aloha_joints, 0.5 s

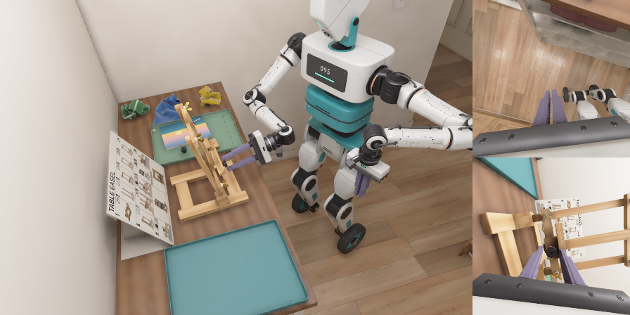R joints 54 8 -81 92 -24 -99 16, 609 -51 129, 93 -31 -22, 10 -37 92, 43. L joints 85 86 -83 127 91 -92 45, 331 366 109, 0 0 -100, 5 -100 0, 6. Torso joints 384. Base. Camera 1069 767 1042, -38 -62 -69, -80 59 -9
[1.490, 1.497, -1.453, 2.219, 1.587, -1.604, 0.777, 0.05, 0.936, 0.139, -1.410, 1.606, -0.414, -1.724, 0.287, 0.33, 0.384, 0.000, 0.000, 0.000]

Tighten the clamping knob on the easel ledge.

[1.489, 1.497, -1.454, 2.219, 1.587, -1.603, 0.777, 0.06, 1.150, 0.145, -1.641, 1.605, -0.161, -1.788, -0.533, 0.33, 0.384, 0.000, 0.000, 0.000]
